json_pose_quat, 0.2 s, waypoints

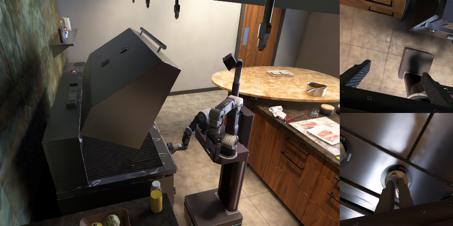R 409 -437 668, 100 0 0, 0 76 -65, 11. L 262 331 1187, 0 0 -100, 0 -100 0, 110. Camera 855 1370 2082, -26 -84 -47, -96 29 1
{"right": {"position": [0.409, -0.437, 0.668], "rotation": [0.664, -0.243, 0.664, -0.243], "gripper": 0.011}, "left": {"position": [0.262, 0.331, 1.187], "rotation": [0.001, -1.000, 0.000, 0.000], "gripper": 0.110}}

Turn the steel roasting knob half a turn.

{"right": {"rotation": [0.629, -0.324, 0.628, -0.325], "gripper": 0.007}}
